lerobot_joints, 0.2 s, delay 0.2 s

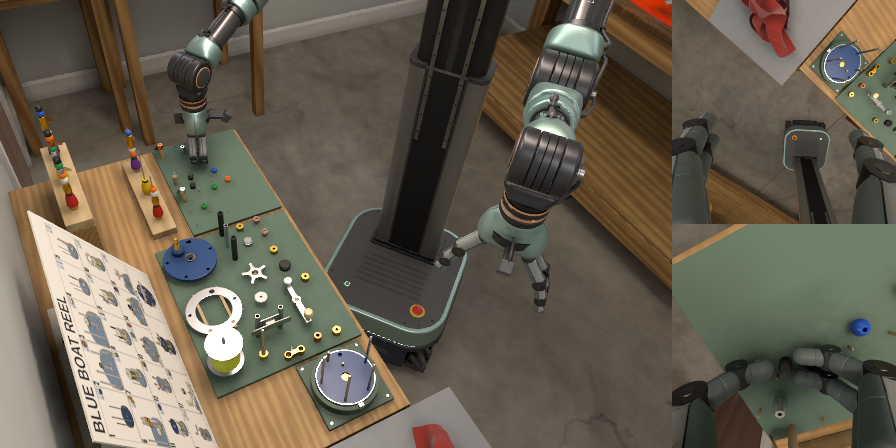R joints -11 36 80 38 -71 -38, 341 -477 1, 0 0 -100, 85 53 0, 17, tips 0 -18 129, 12 16 130, -12 16 131. L joints 55 0 57 0 -111 90, 657 237 311, 0 0 -100, 0 -100 0, 126, tips 0 75 145, 12 -74 147, -12 -74 147. Torso joints 880. Base. Camera 1242 185 1007, -63 -21 -75, -39 92 7
{"right_j1.pos": -10.8, "right_j2.pos": 36.0, "right_j3.pos": 79.9, "right_j4.pos": 37.6, "right_j5.pos": -70.9, "right_j6.pos": -38.0, "right_grip.pos": 13, "right_thumb_x.pos": 0.0, "right_thumb_y.pos": -17.8, "right_thumb_z.pos": 129.5, "right_index_x.pos": 11.5, "right_index_y.pos": 15.8, "right_index_z.pos": 130.1, "right_middle_x.pos": -11.5, "right_middle_y.pos": 16.0, "right_middle_z.pos": 130.5, "left_j1.pos": 54.7, "left_j2.pos": 0.0, "left_j3.pos": 56.6, "left_j4.pos": -0.1, "left_j5.pos": -111.3, "left_j6.pos": 90.0, "left_grip.pos": 100, "left_thumb_x.pos": 0.0, "left_thumb_y.pos": 75.1, "left_thumb_z.pos": 145.4, "left_index_x.pos": 11.5, "left_index_y.pos": -74.1, "left_index_z.pos": 146.5, "left_middle_x.pos": -11.5, "left_middle_y.pos": -74.1, "left_middle_z.pos": 146.5, "t1.pos": 880.0, "forward.pos": 0.0, "left.pos": 0.0, "turn_left.pos": 0.0}

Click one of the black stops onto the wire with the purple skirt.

{"right_j1.pos": -10.7, "right_j2.pos": 35.8, "right_j3.pos": 79.6, "right_j4.pos": 37.3, "right_j5.pos": -70.6, "right_j6.pos": -38.2, "right_grip.pos": 6, "right_thumb_x.pos": 0.0, "right_thumb_y.pos": -12.2, "right_thumb_z.pos": 129.3, "right_index_x.pos": 11.5, "right_index_y.pos": 11.8, "right_index_z.pos": 130.1, "right_middle_x.pos": -11.5, "right_middle_y.pos": 11.5, "right_middle_z.pos": 130.4, "left_j1.pos": 54.7, "left_j2.pos": -0.1, "left_j3.pos": 56.5, "left_j4.pos": -0.1, "left_j5.pos": -111.2, "left_j6.pos": 90.0, "left_grip.pos": 100, "left_thumb_x.pos": 0.0, "left_thumb_y.pos": 75.2, "left_thumb_z.pos": 145.4, "left_index_x.pos": 11.5, "left_index_y.pos": -74.1, "left_index_z.pos": 146.5, "left_middle_x.pos": -11.5, "left_middle_y.pos": -74.1, "left_middle_z.pos": 146.5, "t1.pos": 880.0, "forward.pos": 0.0, "left.pos": 0.0, "turn_left.pos": 0.0}
